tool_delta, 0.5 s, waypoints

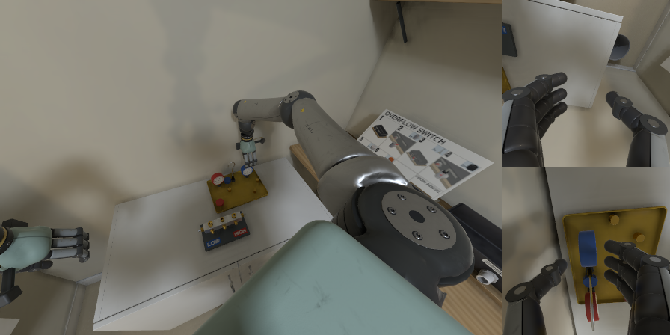R -20 629 658, 0 100 -1, 39 -1 -92, 50, tips 0 -35 145, 23 32 147, 0 32 147, -23 32 147. L -447 437 125, -9 98 17, -88 0 -48, 52, tips 0 36 145, 23 -34 147, 0 -34 147, -23 -34 147. Base. Head -40 46. Camera 757, 0 72 69, 100 0 0

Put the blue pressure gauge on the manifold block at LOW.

R497504511501500500501t500500500i500500500m500500500r500500500 L502499501500500500501t500500500i500500500m500500500r500500500 E501500
